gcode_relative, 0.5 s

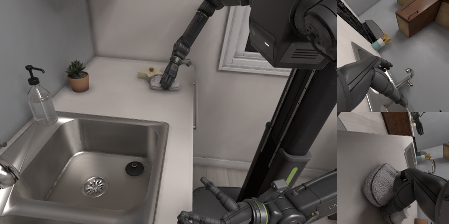R 396 -335 931, 47 -1 -88, 2 100 0, 64, tips 12 -2 104, 18 74 105, 4 75 105, -11 76 102, -23 67 91. L 346 409 1072, 84 -52 17, -52 -85 -3, 81, tips 13 10 103, 18 -89 104, 3 -89 105, -11 -90 102, -24 -88 86. Base. Camera 427 674 1472, -4 -82 -58, -100 2 5

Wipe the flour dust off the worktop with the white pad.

T1 G91 G1 X-28.1 Y-6.2 Z0.7 A0.0 B0.0 C0.0 S49.0
